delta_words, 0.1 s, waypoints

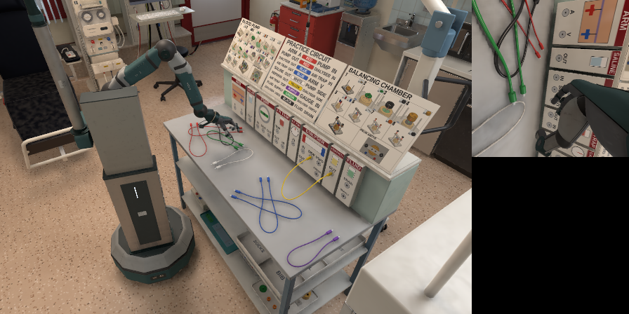R -7 1011 1419, 59 65 -47, 58 5 81, 39, tips 15 9 116, 15 84 117, 6 43 75. Base. Camera 1978, 0 64 77, 100 0 0

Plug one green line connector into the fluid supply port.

R right 5 down 55 near 10 tipaway 2 cw 2 tipright 1 close 1t501500500i500500500m500500500 B500500500
